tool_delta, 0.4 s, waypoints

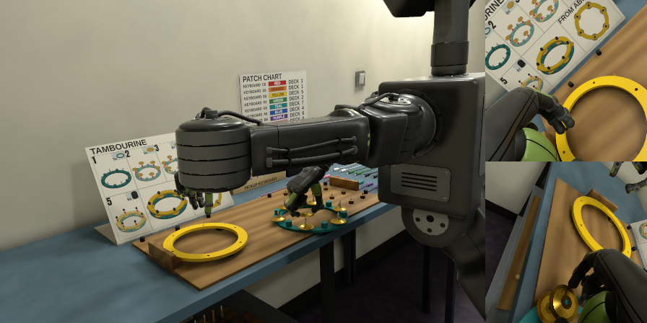R 144 385 972, 0 100 1, -92 0 -39, 23, tips 16 20 107, 17 73 108, 7 43 68, -10 41 60, -21 41 55. L -117 298 862, 0 100 0, 52 0 -86, 37, tips 15 -21 124, 24 -73 125, 7 -73 125, -10 -40 66, -21 -39 60. Base. Camera 439, -2 22 98, 100 7 0

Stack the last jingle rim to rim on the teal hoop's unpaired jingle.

R499499501500500500485t500503499i500497499m500500500r500500500l501499501 L500500500500500500501t500500500i500500500m500500500r500500500l500500500 B500500500
